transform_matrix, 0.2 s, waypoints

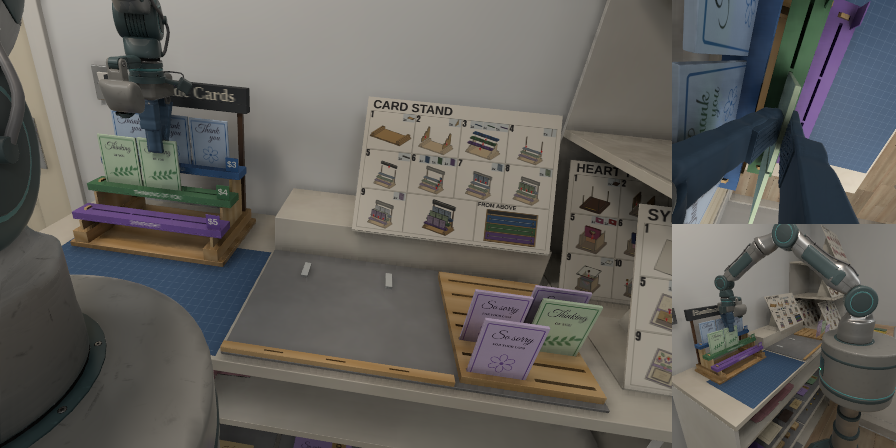R 675 -31 224, -1 0 -100, -93 36 0, 3. Base. Camera -216 -193 478, 86 -25 -45, -24 -97 8
matrix: -0.364 -0.932 -0.007 0.675 -0.932 0.364 -0.004 -0.031 0.006 0.005 -1.000 0.224; gripper: 0.003
base: 0.000 0.000 0.000

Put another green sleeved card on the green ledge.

matrix: -0.363 -0.932 -0.007 0.674 -0.932 0.363 -0.003 -0.031 0.006 0.005 -1.000 0.221; gripper: 0.000
